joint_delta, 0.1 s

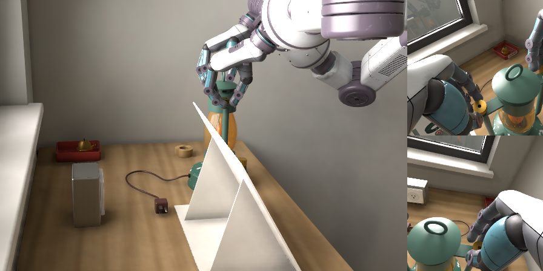R joints 27 46 5 125 46 -89 43, 607 -363 263, 7 28 -96, 97 -24 0, 15, tips 21 39 153, 33 72 153, 9 78 155. L joints 108 18 -100 113 48 -69 103, 605 -202 260, -3 -26 -97, -99 14 0, 10, tips 20 -44 152, 34 -81 155, 8 -69 152. Torso joints 525. Base. Camera 823 1136 598, -11 -95 -30, -99 11 3

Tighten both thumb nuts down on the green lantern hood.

R528466447541331392690485t502513497i500500500m500491497 L508532491476570649307490t503493498i498511497m500500500 B500500500
